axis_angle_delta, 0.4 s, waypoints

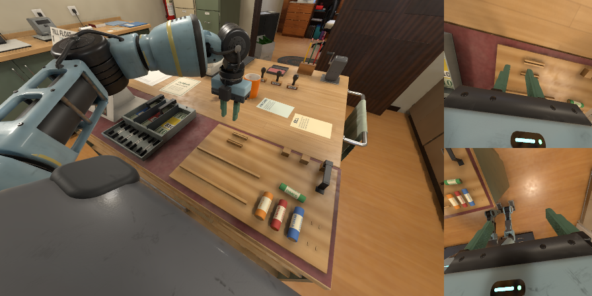R 322 -288 257, 0 0 -100, 0 -100 0, 110. L 567 242 92, 0 0 -100, 1 -100 0, 33. Base. Head 32 49. Camera 190 41 402, 56 35 -75, 52 -85 0

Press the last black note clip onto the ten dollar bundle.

left position: 0.1 -6.7 -0.1; rotation: -0.97 0.23 -0.01 0.2; gripper: 3.7
base: 0.0 0.0 0.0
head: -0.1 0.0
